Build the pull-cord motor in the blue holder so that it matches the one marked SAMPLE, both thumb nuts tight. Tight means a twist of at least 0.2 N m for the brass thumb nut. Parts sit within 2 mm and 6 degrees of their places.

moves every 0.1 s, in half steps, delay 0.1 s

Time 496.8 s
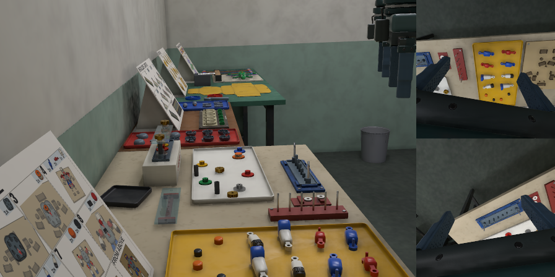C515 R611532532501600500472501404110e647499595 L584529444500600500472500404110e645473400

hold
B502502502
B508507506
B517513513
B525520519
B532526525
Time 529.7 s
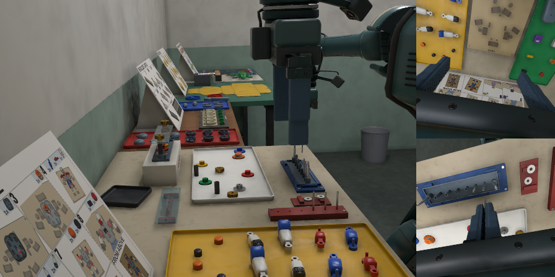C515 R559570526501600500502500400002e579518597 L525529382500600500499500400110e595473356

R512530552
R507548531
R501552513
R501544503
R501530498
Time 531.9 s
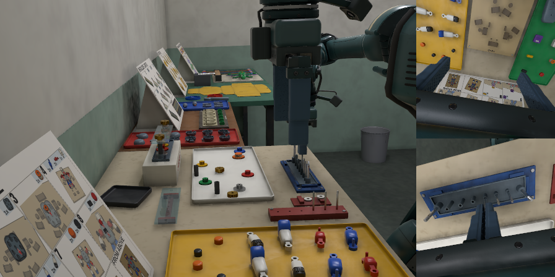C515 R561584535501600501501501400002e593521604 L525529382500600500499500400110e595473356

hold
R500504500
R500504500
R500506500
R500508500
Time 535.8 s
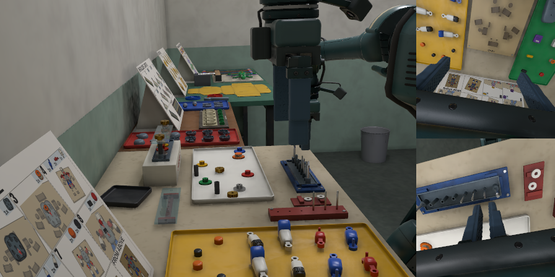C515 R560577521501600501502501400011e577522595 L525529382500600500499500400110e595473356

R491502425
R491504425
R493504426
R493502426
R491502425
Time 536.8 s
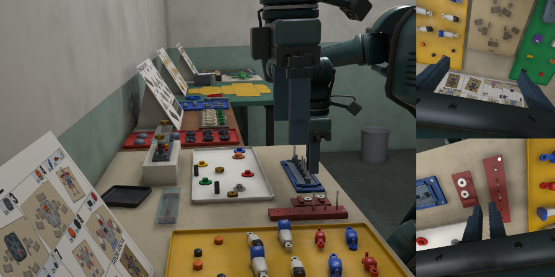C515 R555578481501600501501501400011e549527556 L525529382500600500499500400110e595473356

R498548482
R498542493
R499528497
R500516500
R500508500
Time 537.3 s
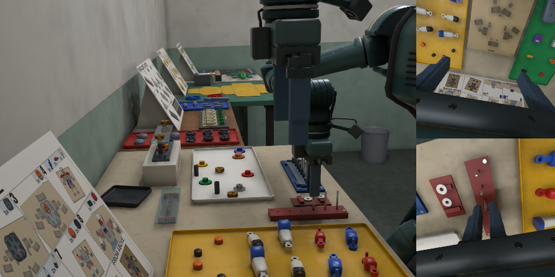C515 R555589476501600501501501400011e548533551 L525529382500600500499500400110e595473356

R500506500
hold
hold
hold
R501500503500500500488
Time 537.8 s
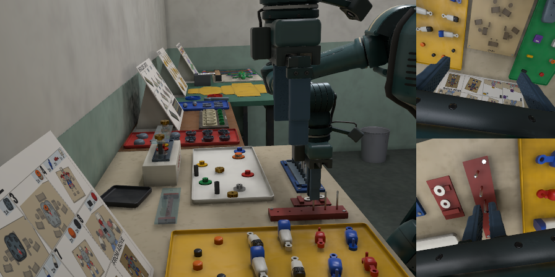C515 R555590475501600501501501400011e549534551 L525529382500600500499500400110e595473356

hold
hold
hold
hold
hold
R500488500
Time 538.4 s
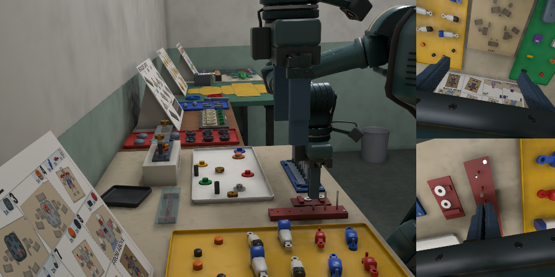C515 R555590476501600501502501400003e549534551 L525529382500600500499500400110e595473356

R500476500
R500458500
R500444500
R499432502
R500428511
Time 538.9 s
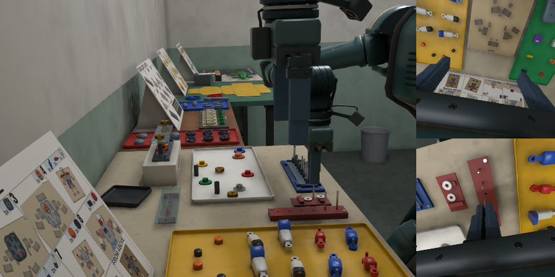C515 R555580476500600501501501400003e548529551 L525529382500600500499500400110e595473356

R502444538
R507468563
R508488576
R509496581
R509500581
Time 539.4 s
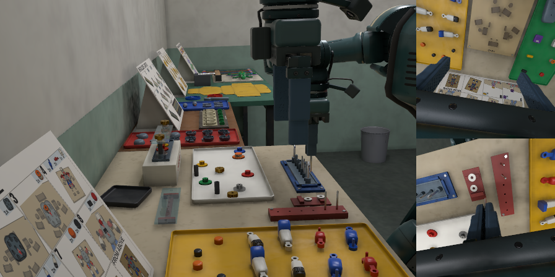C515 R556570490500600500501500400003e550523563 L525529382500600500499500400110e595473356

R509502581
R509502581
R508502583
R509500581
R509498581
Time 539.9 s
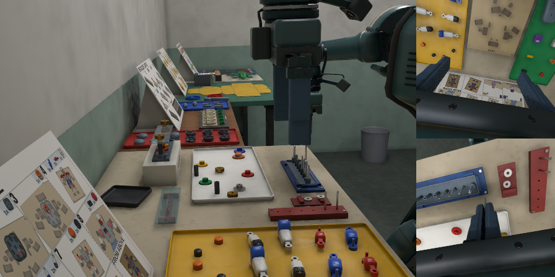C515 R558570512500600500501500400003e565522585 L525529382500600500499500400110e595473356

R508498578
R508498578
R508500578
R508508576
R507526563
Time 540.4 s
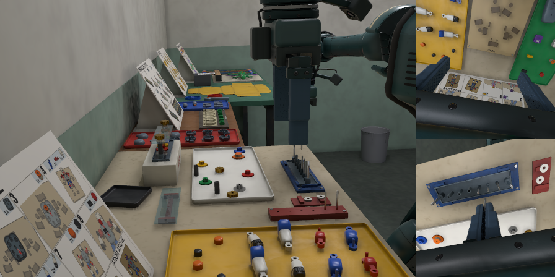C515 R560570534501600500501500400003e588519602 L525529382500600500499500400110e595473356

R506542545
R502548522
R500542504
R501530498
R501516498
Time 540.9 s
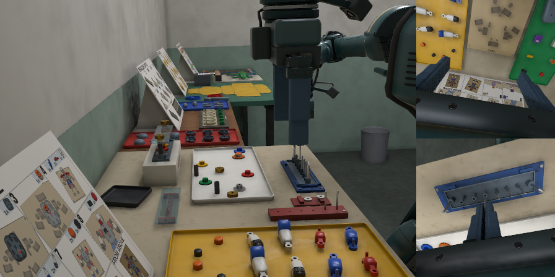C515 R561580541501600501502501400003e600520607 L525529382500600500499500400110e595473356

R500508500
hold
R500502500
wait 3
R502502501
R501502503
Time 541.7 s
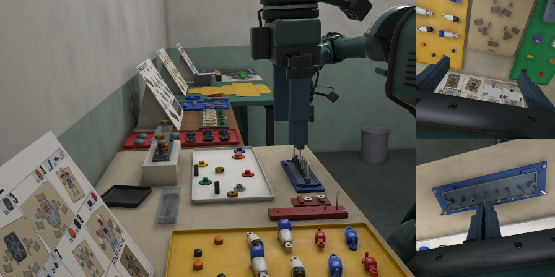C515 R561582541501600501501501400003e600520607 L525529382500600500499500400110e595473356

R501502503
hold
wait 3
R500502500
hold
hold
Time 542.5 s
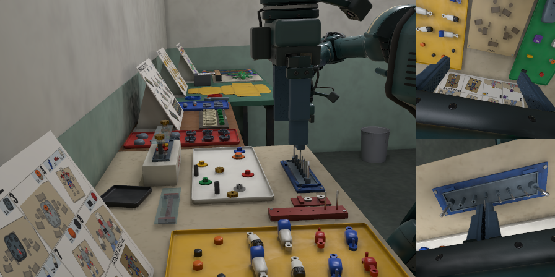C515 R561583542501600501501501400003e600520607 L525529382500600500499500400110e595473356

hold
R500502500
R500504500
R500504500
R500504500
R500506500
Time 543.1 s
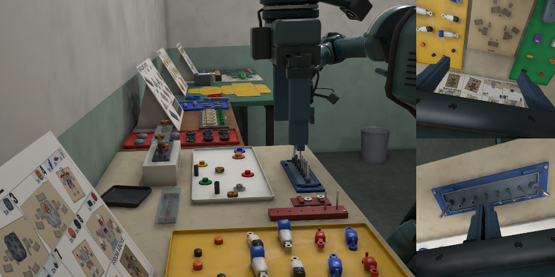C515 R561583542501600501501501400003e600521607 L525529382500600500499500400110e595473356

R501506498
R503506499
R502508501
R502510501
R502510501
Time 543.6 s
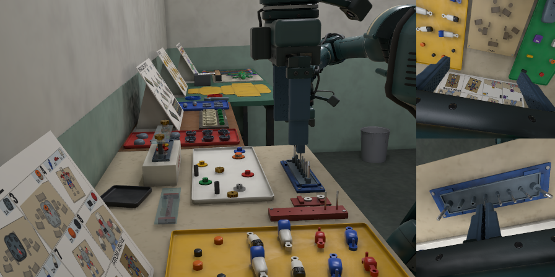C515 R561585542500600501501501400003e600521607 L525529382500600500499500400110e595473356

R500510500
R500510500
R499510502
R499508502
R500506500
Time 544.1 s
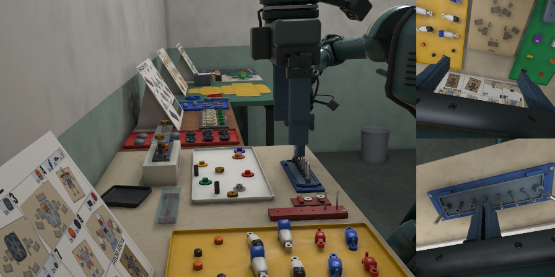C515 R561588542501600501501501400003e600522606 L525529382500600500499500400110e595473356

R500504500
R500504500
R500504500
R500504500
hold
R498506499
hold
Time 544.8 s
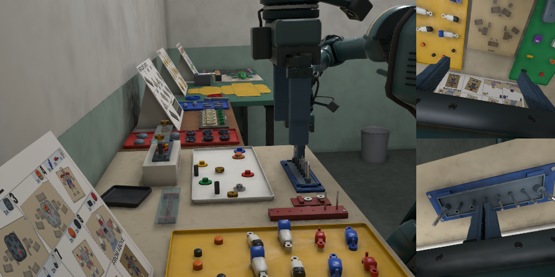C515 R561589542501600501502501400003e600522606 L525529382500600500499500400110e595473356

R500500500
hold
hold
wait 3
R500500500500500500514
R500500500500500500509
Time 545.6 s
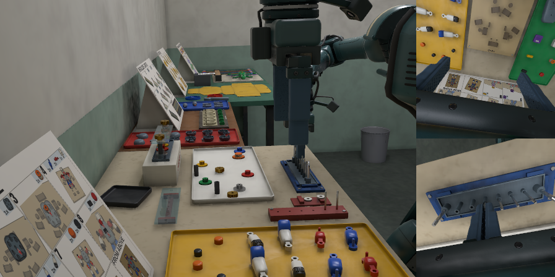C515 R561589542501600501501501400003e600522606 L525529382500600500499500400110e595473356

hold
hold
hold
hold
R500490500
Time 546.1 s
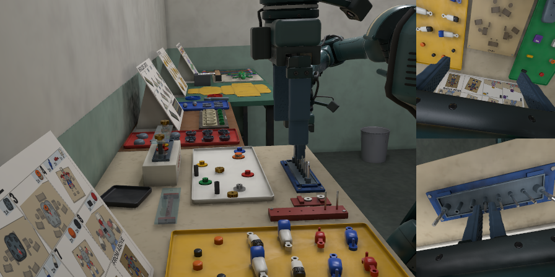C515 R561589542501600501501501400012e600522606 L525529382500600500499500400110e595473356

R501478498
R500460496
R498448488
R497456464
R499472437
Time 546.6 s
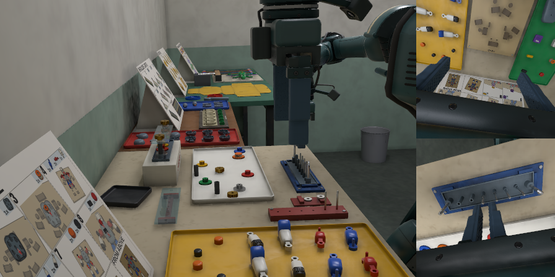C515 R561579540500600501501501400012e599521606 L525529382500600500499500400110e595473356

R500488425
R499496422
R499500422
R499500422e417516439
R501500421
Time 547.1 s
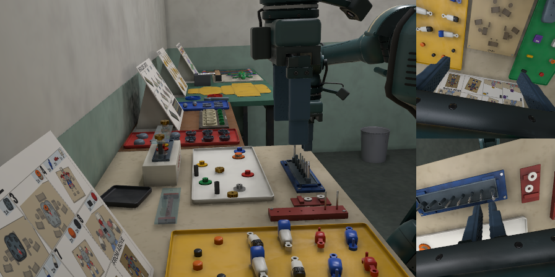C515 R561577519501600501501501400012e578526595 L525529382500600499499499400110e595473356

R502500419
R501502416
R501504416
R499502420
R499500422
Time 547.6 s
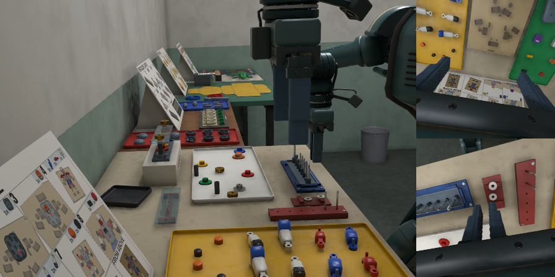C515 R562577497501600501501501400012e558531574 L525529382500600500499500400110e595473356

R499502420
R499508422
R496526438
R497544458
R500548478
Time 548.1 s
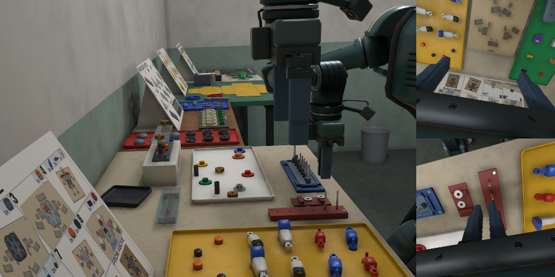C515 R561581478501600501501501400012e549534553 L525529382500600500499500400110e595473356

R501542492
R501530498
R500518500
R500510500
R500506500
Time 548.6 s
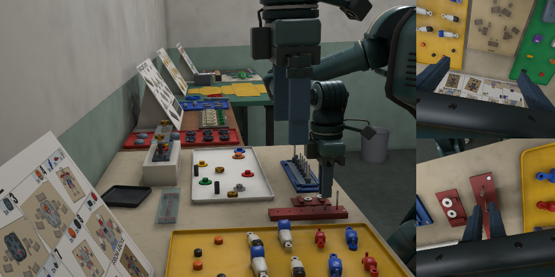C515 R561590476501600501502501400012e550539551 L525529382500600500499500400110e595473356

hold
hold
hold
R503500499500500500488
hold
hold
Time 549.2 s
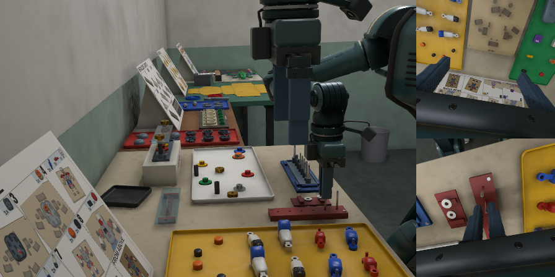C515 R562590476501600501501501400006e550539551 L525529382500600500499500400110e595473356

hold
hold
hold
hold
R501490498
R501476498
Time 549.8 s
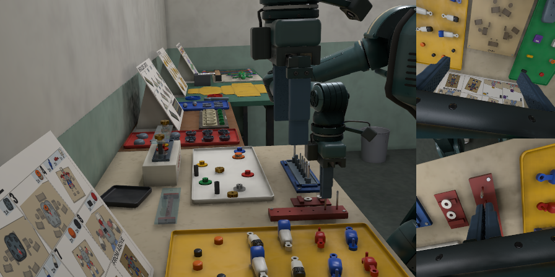C515 R562590476501600501501501400003e550539551 L525529382500600500499500400110e595473356

R501460498
R500448500
R499436504
R499432513e490450509
R499446536e497442535
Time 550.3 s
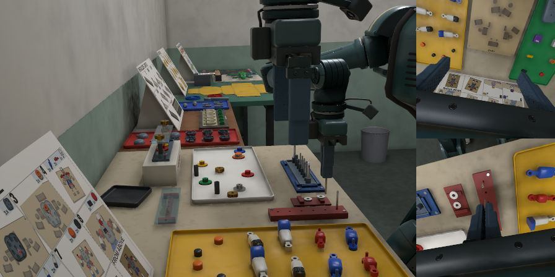C515 R562577476500600501502501400003e548533550 L525529382500600500499500400110e595473356

R498464559e511458560
R499484573e526482577
R500494577
R500500577
R500500575
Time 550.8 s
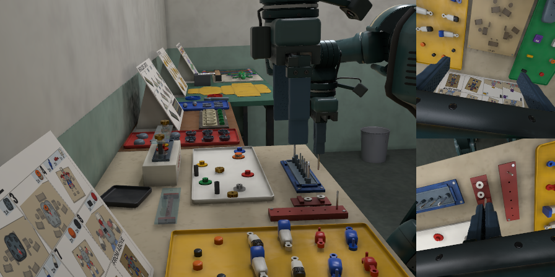C515 R561570493500600500502500400003e552524566 L525529382500600500499500400110e595473356

R502500576
R501500578
R501500580
R501500580
R501500578
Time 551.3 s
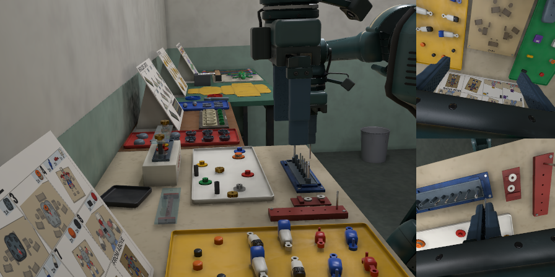C515 R561570515501600500502500400003e568523588 L525529382500600500499500400110e595473356

R500500577
R499500579
R499502579
R501500580
R500502577
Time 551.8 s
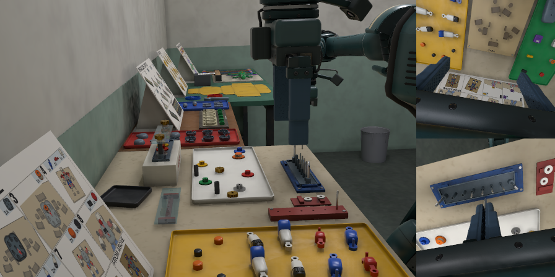C515 R561570536501600501502500400003e591519604 L525529382500600500499500400110e595473356

R499520562
R500538543
R502544522
R502540507
R500528500
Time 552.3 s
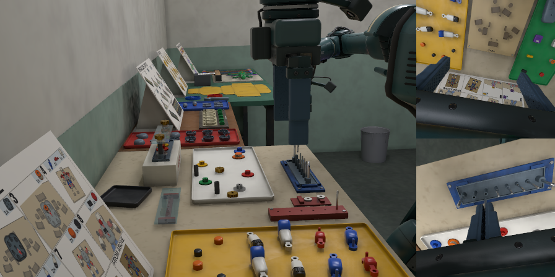C515 R561578548501600501502501400003e607517608 L525529382500600500499500400110e595473356

R501514498
R501508498
hold
R500502500
hold
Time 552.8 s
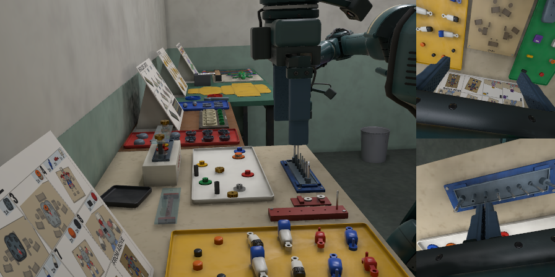C515 R561581548501600501501501400003e607518608 L525529382500600500499500400110e595473356

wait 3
R501502498
hold
R503502499
R502502501
R500504500
hold
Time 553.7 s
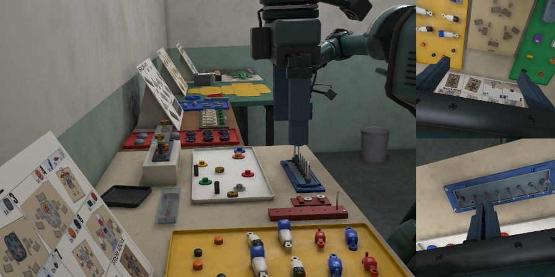C515 R561582548501600501502501400003e607518608 L525529382500600500499500400110e595473356

R500504500
R500506500
R500506500
R500506500
R500508500
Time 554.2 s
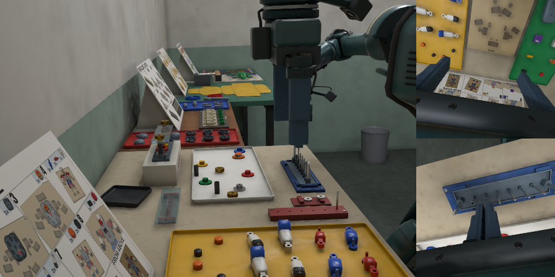C515 R561583548501600501501501400003e606518608 L525529382500600500499500400110e595473356

R500508500
R500508500
R500510500
R500510500
R500510500
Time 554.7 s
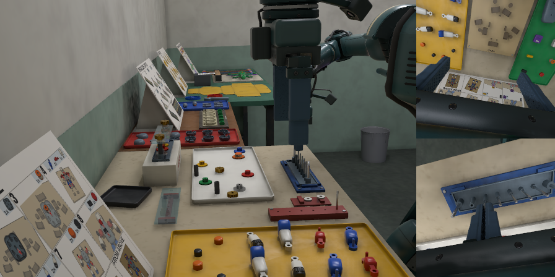C515 R561585548500600501502501400003e606519608 L525529382500600500499500400110e595473356

R500510500
R500510500
R498508499
R500506500
R500504500
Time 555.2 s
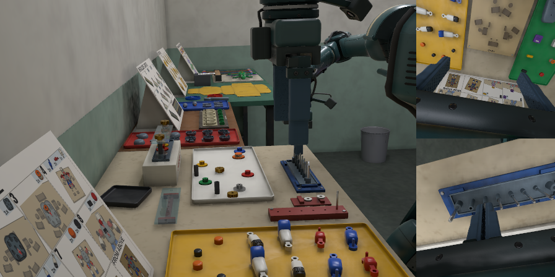C515 R561588548501600501502501400003e606520608 L525529382500600500499500400110e595473356

R500504500
R500504500
hold
R500504500
R500506500
hold
R500500500
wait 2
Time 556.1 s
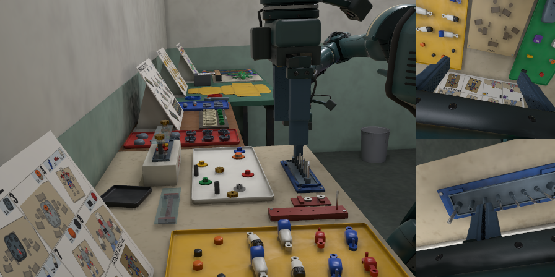C515 R561589548501600501502501400003e605520608 L525529382500600500499500400110e595473356

hold
hold
hold
R500500500500500500515
R500500500500500500509
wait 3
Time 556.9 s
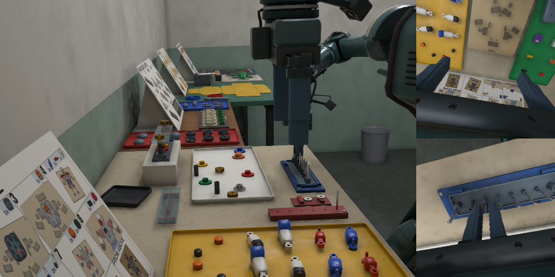C515 R561589548501600501501501400012e605520608 L525529382500600500499500400110e595473356

hold
R500490500
R500478500
R501460498
R502450490
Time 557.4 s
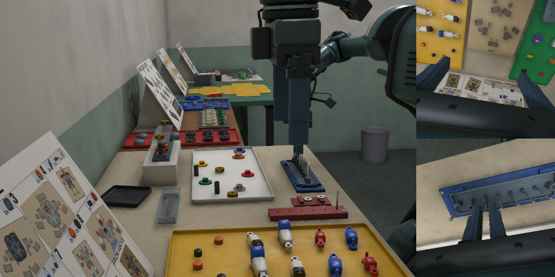C515 R561586548501600501501501400012e606519608 L525529382500600500499500400110e595473356

R505456465
R506472440
R505488427
R505498422
R508502419
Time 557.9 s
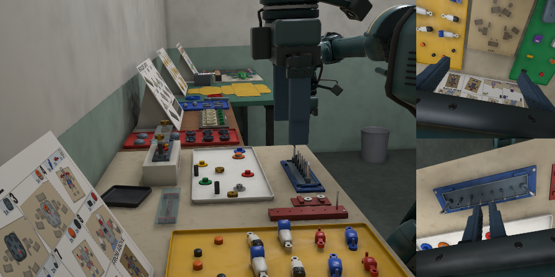C515 R563577537501600501501501400012e595521605 L525529382500600500499500400110e595473356

R508502419
R507502421e415522443
R505502422e419518438
R505502422
R507502421
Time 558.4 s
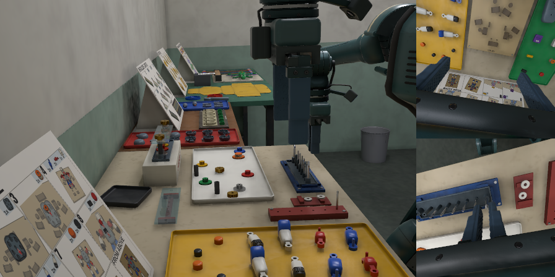C515 R565578515500600501501501400012e572529590 L525529382500600500499500400110e595472356

R506500420
R503500422
R502500423
R504502424
R505504422e461500418
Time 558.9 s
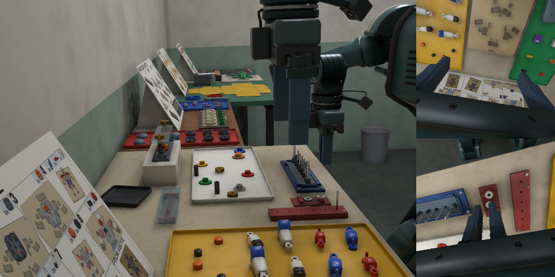C515 R566578494501600501501501400012e555534568 L525529382500600500499500400110e595473356

R506508425e464482423
R506526442e478492442
R505542459
R504548480
R503542493
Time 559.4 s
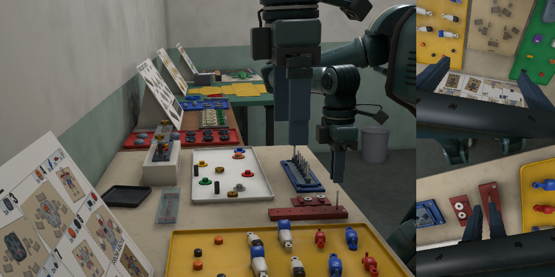C515 R568583477501600501501501400012e548534549 L525529382500600500499500400110e595473356

R500530500
R500518500
R497508501
R500504500
R500502500
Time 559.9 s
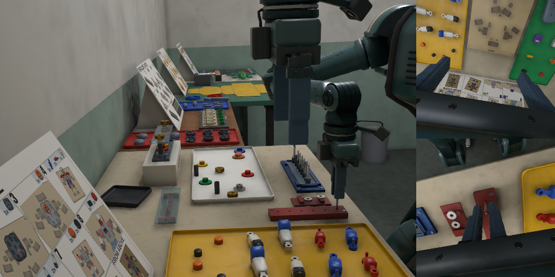C515 R568591476501600501502501400012e550538549 L525529382500600500499500400110e595473356

hold
hold
R500500500500500500488
hold
hold
